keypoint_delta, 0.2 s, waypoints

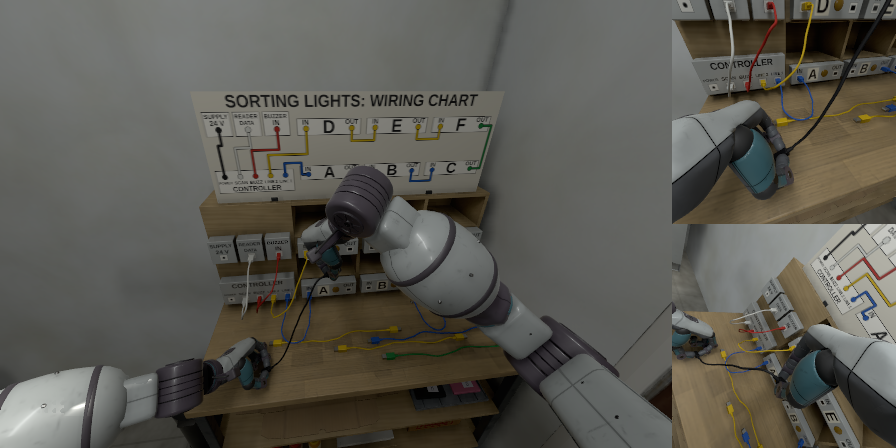R -14 369 451, 18 97 15, -64 0 77, 0, tips 23 45 153, 25 71 155, 9 56 79. L -190 688 401, 50 87 7, 12 1 -99, 0, tips 25 -45 133, 27 -72 134, 9 -55 79. Base. Head 0 29. Camera 695, 0 48 88, 100 0 0

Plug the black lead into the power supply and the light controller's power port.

R500500500t502517494i503482494m500500500 L500501500t501495498i501504498m500501500 B500500500
